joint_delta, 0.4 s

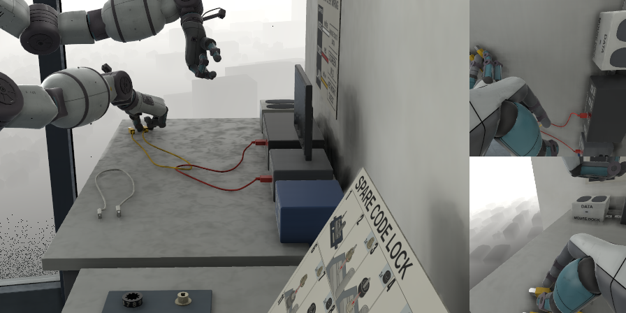R joints 49 -3 -73 69 27 -37 68, 595 419 20, -18 60 -78, 96 29 0, 3, tips 23 40 154, 24 72 156, 8 54 93. L joints 48 35 -16 65 81 -93 127, 799 338 215, 41 -90 -18, 31 -5 95, 13, tips 21 -35 153, 23 -81 155, 8 -55 93. Torso joints 566. Base. Camera 808 -1551 556, 2 95 -31, 100 -3 -1

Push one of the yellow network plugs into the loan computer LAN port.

R500501501503497498501497t500515495i502485495m500499496 L500500500500500500500499t500501500i500500500m500500500 B500500500
